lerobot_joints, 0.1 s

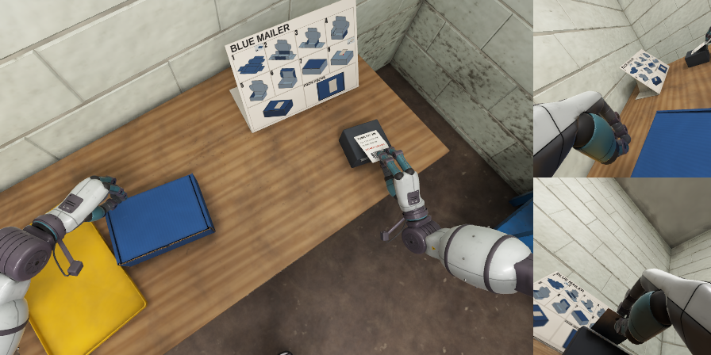R joints 48 86 -77 99 -83 -77 163, 601 -622 111, 96 -8 -26, 26 -2 97, 0, tips 22 51 152, 29 66 154, 6 65 155. L joints 77 48 -55 106 66 -47 2, 770 99 184, 21 -22 -95, -65 70 -31, 0, tips 21 -54 152, 31 -65 154, 6 -61 153. Torso joints 468. Base. Camera 406 -161 978, 30 -13 -94, -41 -91 0
{"right_j1.pos": 47.5, "right_j2.pos": 86.0, "right_j3.pos": -77.3, "right_j4.pos": 99.1, "right_j5.pos": -83.3, "right_j6.pos": -77.4, "right_j7.pos": 163.5, "right_grip.pos": 0, "right_thumb_x.pos": 21.8, "right_thumb_y.pos": 50.9, "right_thumb_z.pos": 152.2, "right_index_x.pos": 29.5, "right_index_y.pos": 66.1, "right_index_z.pos": 154.0, "right_middle_x.pos": 6.4, "right_middle_y.pos": 65.2, "right_middle_z.pos": 154.6, "left_j1.pos": 77.3, "left_j2.pos": 48.0, "left_j3.pos": -54.8, "left_j4.pos": 106.3, "left_j5.pos": 66.4, "left_j6.pos": -46.8, "left_j7.pos": 2.1, "left_grip.pos": 0, "left_thumb_x.pos": 21.3, "left_thumb_y.pos": -53.8, "left_thumb_z.pos": 152.0, "left_index_x.pos": 31.5, "left_index_y.pos": -64.6, "left_index_z.pos": 154.1, "left_middle_x.pos": 6.1, "left_middle_y.pos": -60.8, "left_middle_z.pos": 152.9, "t1.pos": 467.9, "forward.pos": 0.0, "left.pos": 0.0, "turn_left.pos": 0.0}

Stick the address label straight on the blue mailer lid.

{"right_j1.pos": 47.7, "right_j2.pos": 87.7, "right_j3.pos": -76.7, "right_j4.pos": 101.1, "right_j5.pos": -82.7, "right_j6.pos": -76.7, "right_j7.pos": 163.0, "right_grip.pos": 0, "right_thumb_x.pos": 23.7, "right_thumb_y.pos": 68.3, "right_thumb_z.pos": 145.3, "right_index_x.pos": 28.9, "right_index_y.pos": 54.5, "right_index_z.pos": 149.3, "right_middle_x.pos": 6.3, "right_middle_y.pos": 58.0, "right_middle_z.pos": 151.0, "left_j1.pos": 77.3, "left_j2.pos": 48.0, "left_j3.pos": -54.9, "left_j4.pos": 106.3, "left_j5.pos": 66.4, "left_j6.pos": -46.8, "left_j7.pos": 2.1, "left_grip.pos": 0, "left_thumb_x.pos": 24.4, "left_thumb_y.pos": -74.9, "left_thumb_z.pos": 143.2, "left_index_x.pos": 28.8, "left_index_y.pos": -49.9, "left_index_z.pos": 147.9, "left_middle_x.pos": 6.8, "left_middle_y.pos": -56.4, "left_middle_z.pos": 150.6, "t1.pos": 468.0, "forward.pos": 0.0, "left.pos": 0.0, "turn_left.pos": 0.0}
